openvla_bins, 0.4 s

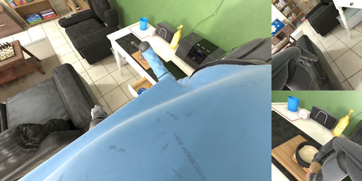R 71 -289 764, -19 27 94, 64 -70 33, 21, tips 16 25 124, 25 64 125, 6 63 124, -14 43 56. L -200 154 582, 0 44 90, 60 72 -35, 96, tips 17 13 122, 29 -106 123, 6 -107 125, -18 -107 121. Camera 1453, 0 -44 -90

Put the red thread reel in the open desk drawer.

113 199 109 131 135 149 17 128 128 128 128 128 128 128 128 128 128 128 128 128 128 128 128 128 128 255 128 128 128 128 128 128 128 128 128 128 128 128
